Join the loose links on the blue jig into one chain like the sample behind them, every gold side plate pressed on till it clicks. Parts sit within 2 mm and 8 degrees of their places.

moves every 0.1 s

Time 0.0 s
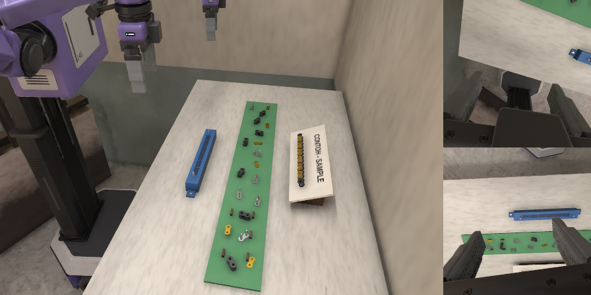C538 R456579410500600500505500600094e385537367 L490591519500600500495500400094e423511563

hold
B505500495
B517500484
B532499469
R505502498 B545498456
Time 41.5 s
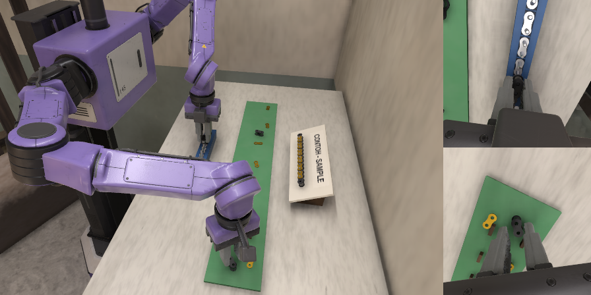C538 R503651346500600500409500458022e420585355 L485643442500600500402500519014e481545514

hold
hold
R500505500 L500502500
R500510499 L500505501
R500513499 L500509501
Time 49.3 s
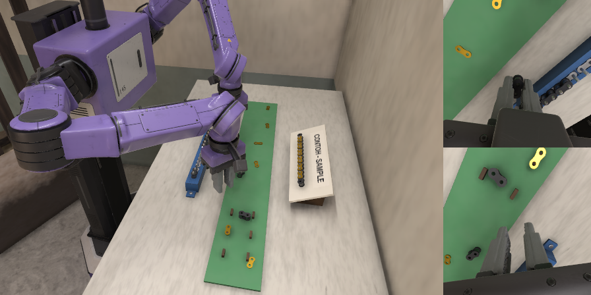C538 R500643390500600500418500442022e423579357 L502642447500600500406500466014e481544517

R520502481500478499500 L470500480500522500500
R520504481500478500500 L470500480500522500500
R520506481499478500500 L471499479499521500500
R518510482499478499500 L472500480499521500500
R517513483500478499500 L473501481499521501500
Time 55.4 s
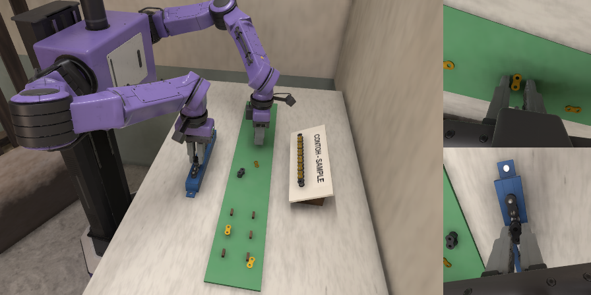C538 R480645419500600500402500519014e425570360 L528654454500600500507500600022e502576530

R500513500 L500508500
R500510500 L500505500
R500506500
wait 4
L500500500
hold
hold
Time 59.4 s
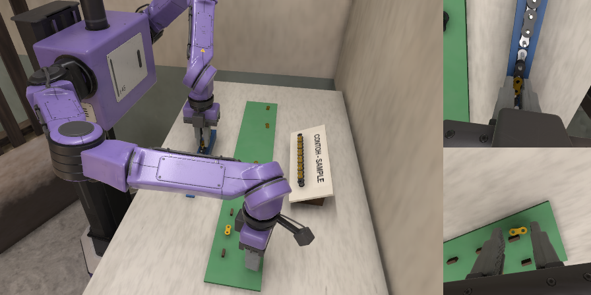C538 R515651345500600500460500408037e433588361 L484645438500600500402500519013e480548510

hold
hold
hold
R500506500500501500500 L500502500
R500512499 L500504500
R500515499 L500505500
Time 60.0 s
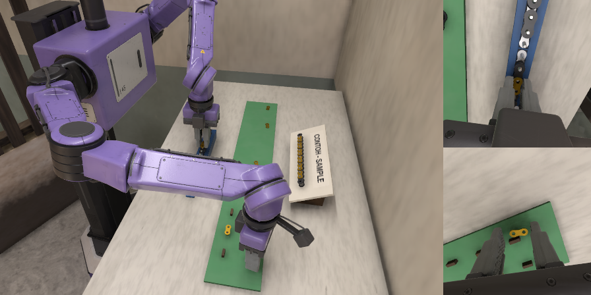C538 R516653345500600500459500409037e434589361 L484646438500600500402500519013e481548510

R500513499 L500505500
R500509500
R500505500
hold
hold
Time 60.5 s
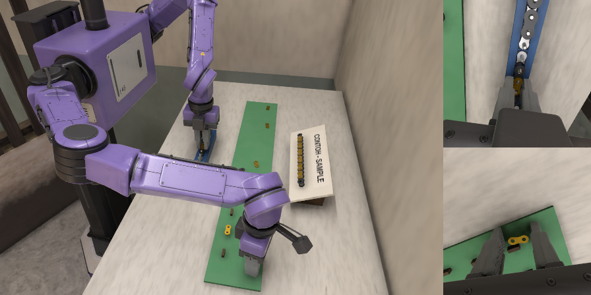C538 R516657345500600500459500409037e434590361 L484647438500600500402500519013e481548510

hold
R500500500500500500488 L500500500500500500514
L500500500500500500510
hold
R500500501500500500495
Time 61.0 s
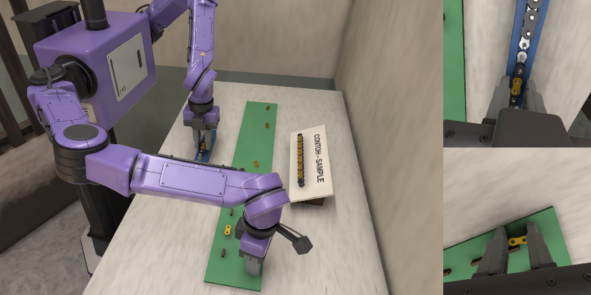C538 R516657345500600500459500409028e434590361 L484647438500600500402500519023e481548510

R500497500 L501496500
R499492500 L503488499
R499490497 L511485492500502500500e504504501
R498492493 L524490482500505500500
R497498490 L535497474500509500500
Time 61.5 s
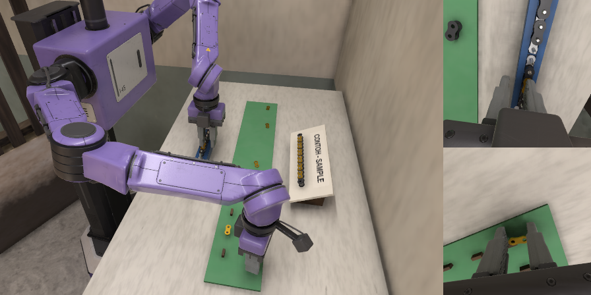C538 R515654344500600500459500409028e434589361 L489643434500600500403500523023e482550510

R497504489 L541501471500512500500
R498508491 L541504470500515500500
R499508496 L540507471500517500500
R500506499499500500500 L536511474500517499500
L530515478500515499500
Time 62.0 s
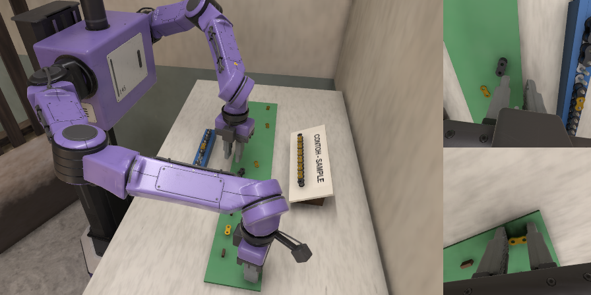C538 R514657341500600500459500409028e434590361 L507645420499600501411499546023e485566499

R500501500500500500515 L520516485499512499500
R500500500500500500507 L511515491499507499500
R500496501 L505510497499504499500
R500487501 L502505499
R497482502e495495497
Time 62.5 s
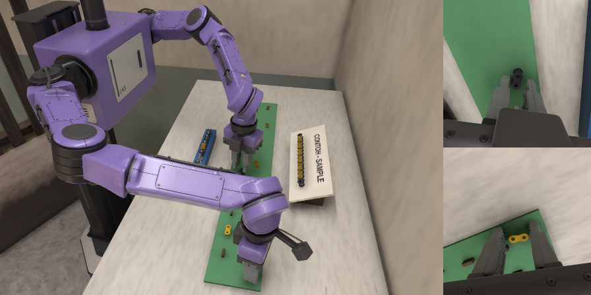C538 R514654341500600500459500409035e434589361 L512650417500600500416500554023e485575494

R493483503e490497494
R492490504500512500487 Le501500502
R495495502500533500500
R498499501500550500500
R500499500501559500500
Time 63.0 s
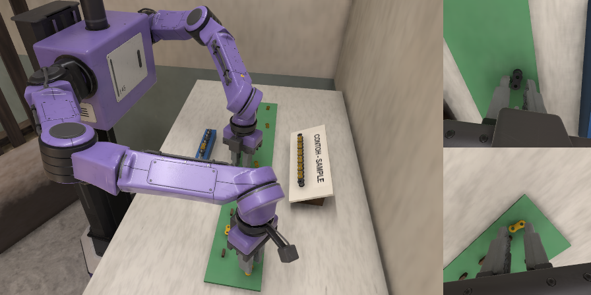C538 R512651342500600500425500434022e430588359 L512651417500600500416500554023e485576494

R500499501501561500500
R500499500500561500500
R500500501500561500500e502495501
R500500500500561500500
R500500500500549500500
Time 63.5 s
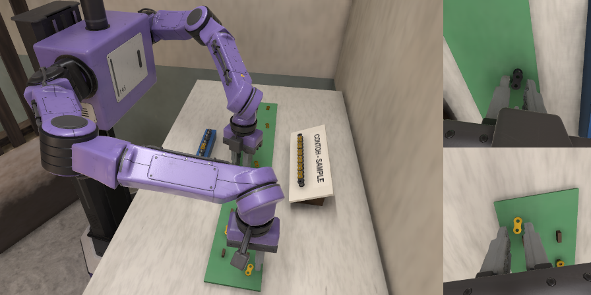C538 R512651342500600500403500526022e431584360 L512650417500600500416500554023e485576494

R500499500500528500500
hold
hold
hold
L500506500
L500511501
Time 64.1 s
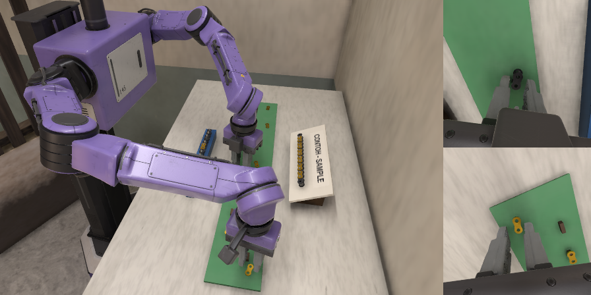C538 R512651342500600500409500541022e431583360 L512650417500600500416500554023e485576494

L499513501
L499510500
L499507500
L500504500
hold
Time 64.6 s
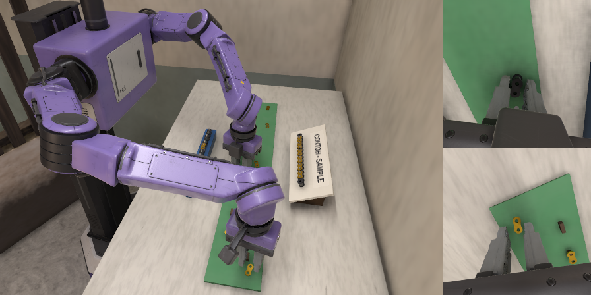C538 R512651342500600500409500540022e431583360 L511655417500600500416500554023e485578494

hold
L500500500
hold
hold
L500500500500500500487
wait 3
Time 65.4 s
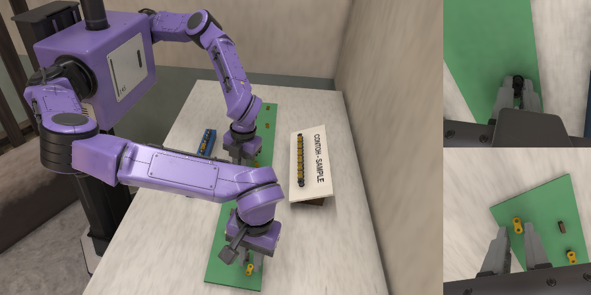C538 R512651342500600500408500540022e431583360 L512656417500600500416500554014e485578494

L500494501500500500495
L500485501
L494474502500498500500
L484467504500496500500
L472469508500492500500
